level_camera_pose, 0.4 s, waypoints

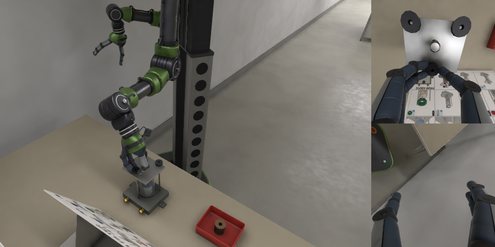R -391 610 1399, -48 85 -20, -79 -52 -33, 126, tips 0 -75 146, 12 74 147, -12 74 147. L -146 695 669, 0 100 -1, 79 0 -61, 19, tips 0 19 145, 12 -18 147, -12 -17 146. Base. Camera 882, 2 59 80, 100 -4 0
R402652600452585480421448467126t500500500i500500500m500500500 L464674417500600499579500439019t500500500i500500500m500500500 B500500500

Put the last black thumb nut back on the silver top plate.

L464674417500600500579500439030t500508500i500493500m500493500
